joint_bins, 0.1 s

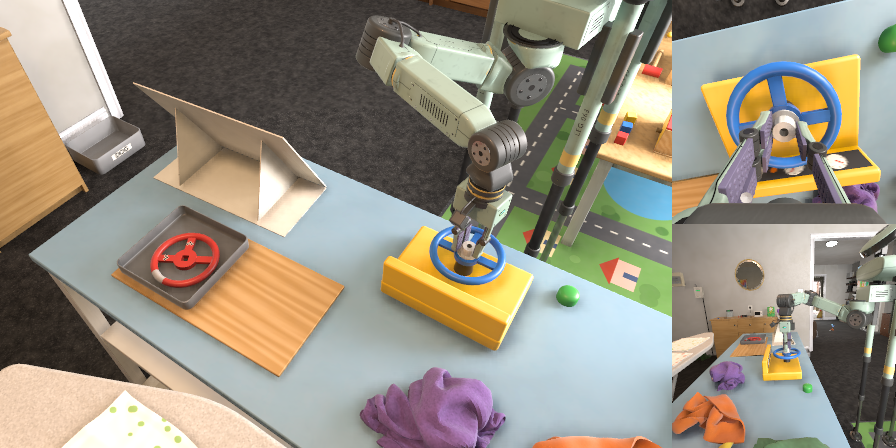R joints 39 109 -84 114 -71 87 77, 633 152 124, 0 0 -100, 2 100 0, 28. Torso joints 616. Base. Camera 1266 414 890, -48 -48 -74, -69 72 -2

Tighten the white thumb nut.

128 130 127 128 130 126 173 42 128 128 128 128
